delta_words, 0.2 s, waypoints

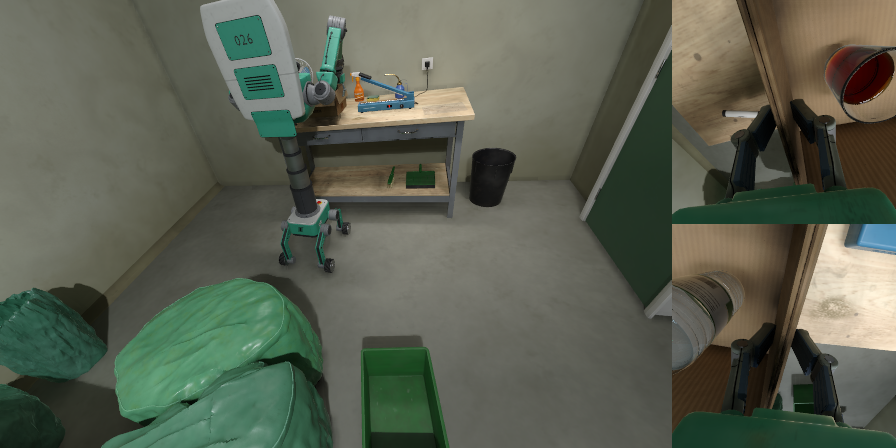R -46 533 2161, 0 100 -1, 95 0 -32, 20. L -349 534 2264, -1 100 0, 95 1 -32, 17. Base. Camera 1606, -10 62 78, 99 16 0

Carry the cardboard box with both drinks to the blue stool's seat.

R up 2 near 1 tipaway 0 close 20 L left 1 up 2 tipaway 0 close 17 B500500500
